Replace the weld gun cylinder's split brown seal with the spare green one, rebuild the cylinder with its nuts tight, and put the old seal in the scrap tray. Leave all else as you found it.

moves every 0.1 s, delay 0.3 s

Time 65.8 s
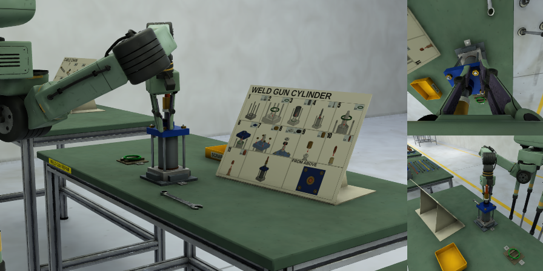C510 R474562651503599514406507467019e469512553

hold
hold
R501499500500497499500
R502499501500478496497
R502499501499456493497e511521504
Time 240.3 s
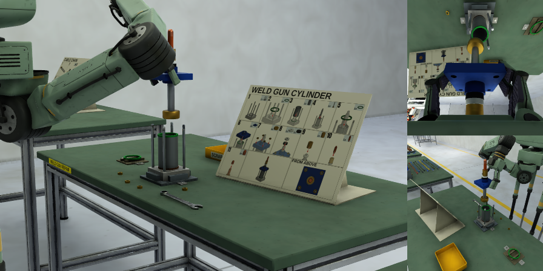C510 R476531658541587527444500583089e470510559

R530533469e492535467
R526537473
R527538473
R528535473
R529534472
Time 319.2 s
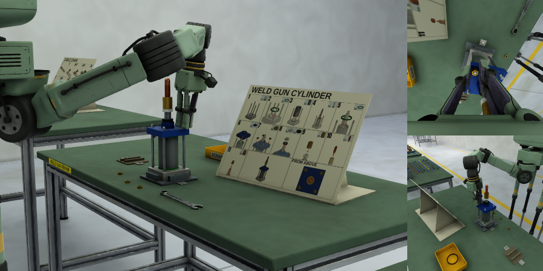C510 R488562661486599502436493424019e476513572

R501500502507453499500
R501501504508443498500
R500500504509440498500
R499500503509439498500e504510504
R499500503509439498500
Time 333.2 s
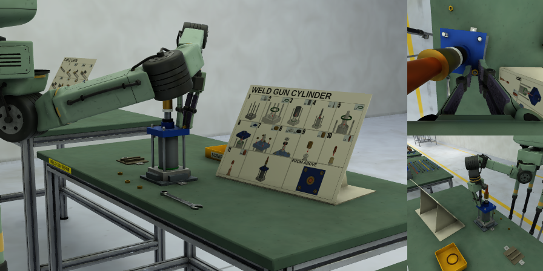C510 R486562663486599503581510558013e481523575

R503501499491561501500e495488498
R503501499491561501500e498496498
R502501498491561502500e499498498
R502501498491560502500e500501498
R501501497491560501500e499499498
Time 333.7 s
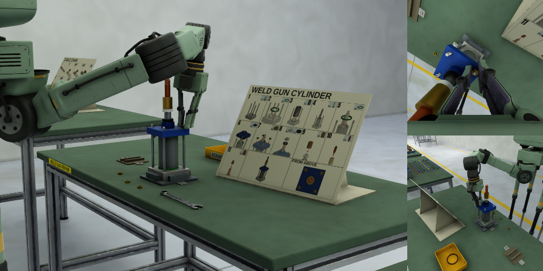C510 R488562663486599503587514453013e477514574

R501501497491562501500e499500497
R500501497491561502500e501503498
R499501497491561502500e500500498
R499500497492557502510e501502498
R499500498495535501506e502505499
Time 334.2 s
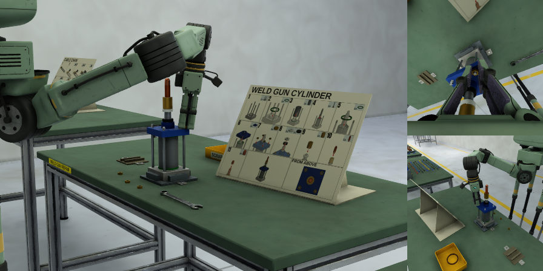C510 R488562662486599503496503400013e477513573

R500501499498513501500
hold
R501501500500496500500
R501501501503475499500
R501501503506453498500
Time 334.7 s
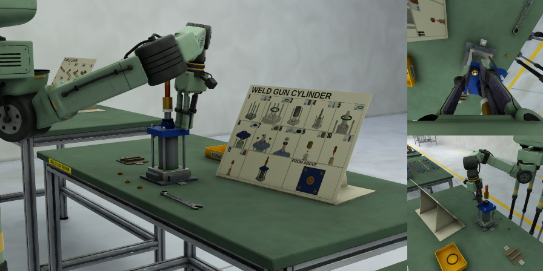C510 R488562661486599503435493424019e477515572

R501500504508441498500
R500500504509439499500
R499500503509439499500e504511505
R499500502509440498500e502506504
R498500503509440498500e500499502
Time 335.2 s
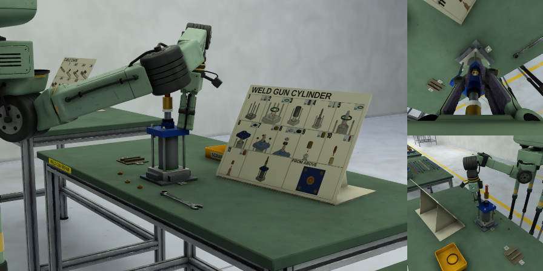C510 R488562662486599503498502400019e480520573

R497500503509439498500e500498502
R496500503509439498500e499495502
R497501502509440498500e500500501
R497500501509439499500e500500500
R497501501509438499500e501503500
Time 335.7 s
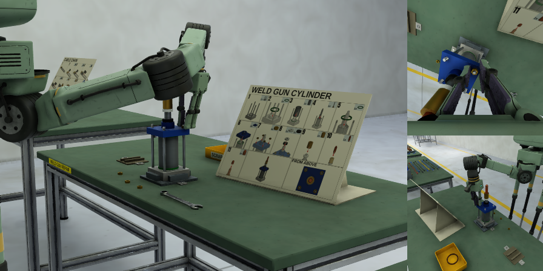C510 R487562663486599503588514455019e481523575

R497501499509439498500e500501499
R497501499508444499500e500501498
R498501499505463499500
R499501500502485500500
hold
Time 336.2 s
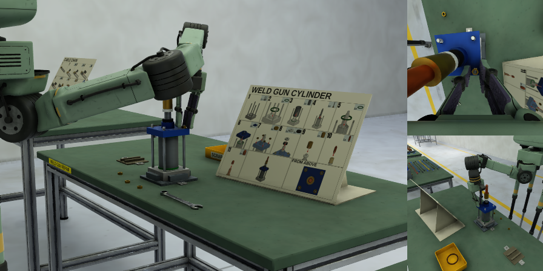C510 R486562663486599503580509560019e481523575

hold
R500501501500501501491
hold
R500501500500500500500
hold
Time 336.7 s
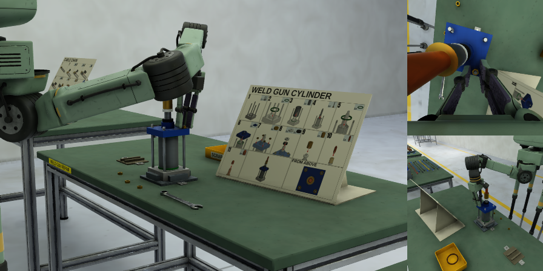C510 R486562663486599503564507577019e481523575

R500501500500505500500
R500501501497525501496e496489498
R501501501493547502505
R502501501491558502500
R503501500491561502500
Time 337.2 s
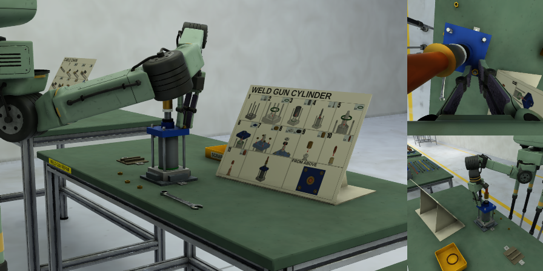C510 R486562663486599503569507572014e481523575

R503501500491563502500e495487499
R503501499491561502500e497492499
R503501498491560502500e500499499
R502501498491560501500e499499498
R502501497491560501500e499499498
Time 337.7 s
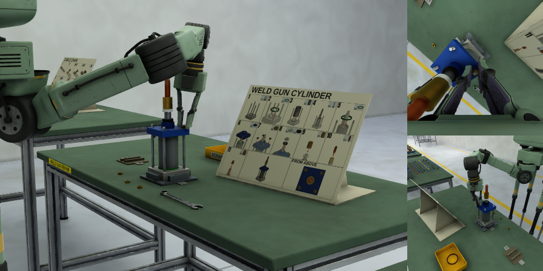C510 R487562664486599503595515473013e477514574

R501501497491561502500e501504498
R501501497491561502500e500501498
R500501497491561502500e500501498
R500501497491560502500e500500497
R499501497492556502510e500500498
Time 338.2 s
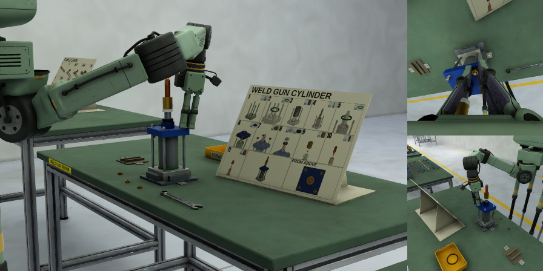C510 R488562662486599503517506402013e477514573

R499500498494536501506
hold
R501501500499502500500
R501501500501496500500
R501501501503477500500
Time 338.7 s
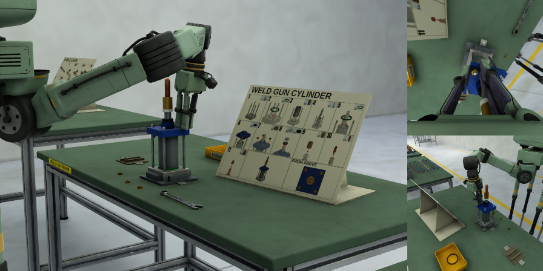C510 R488562661486599503436493424019e476513572

R501501502506456499500
R500501503508445499500
R499500503508444499500
R499500504508443498500
R499500503509442498500e504511504
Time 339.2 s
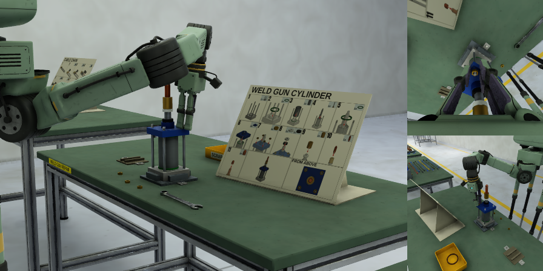C510 R489562661486599503472499404019e478516573

R499500502508444498500e502506503
R498500502508444498500e500498502
R497500503508443499500e500500502
R497501503508447499488e499496500
R498501502505466499500
